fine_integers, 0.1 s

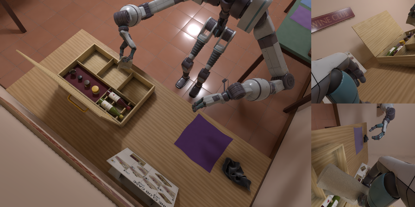R 762 -330 1086, 81 6 -59, -8 100 0, 4, tips 22 48 151, 30 71 153, 6 74 153. L 703 246 1015, 32 -26 -91, -79 45 -41, 50, tips 21 -23 153, 30 -93 155, 6 -93 154. Base. Camera 1326 247 2197, -36 -18 -91, -60 80 8
76172,-33038,108589,-885,21991,410,422,2181,4814,15138,2980,7131,15349,562,7423,15320,70327,24603,101536,-14523,25444,-5847,4990,2145,-2292,15301,2973,-9334,15474,592,-9308,15418,0,0,0

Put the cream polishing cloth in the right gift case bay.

76153,-28599,108658,-1563,21871,737,0,2213,5141,15036,2966,6758,15231,567,7302,15270,71208,23874,102182,-13111,25663,-6794,4947,2145,-2304,15301,2971,-9343,15473,589,-9349,15419,-7,-2,-1
